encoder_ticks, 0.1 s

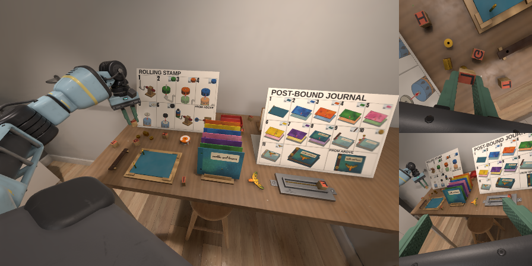R joints 30 49 63 143 -60 87 12, 295 -319 319, 62 73 -28, 71 -68 -21, 110. L joints 97 69 -57 69 -93 106 -111, 491 566 99, -7 -16 -99, -94 34 1, 23. Torso joints 406. Base. Head 30 40. Camera 188 43 463, 67 38 -64, 50 -87 0
2395,2607,2763,3675,1367,3037,2190,110,3157,2831,1405,2833,991,3253,787,23,406,0,0,2048,2389,2501

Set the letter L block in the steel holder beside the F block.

2395,2607,2764,3675,1367,3037,2190,110,3110,2881,1425,2996,1046,3212,1042,0,405,0,0,2048,2389,2501
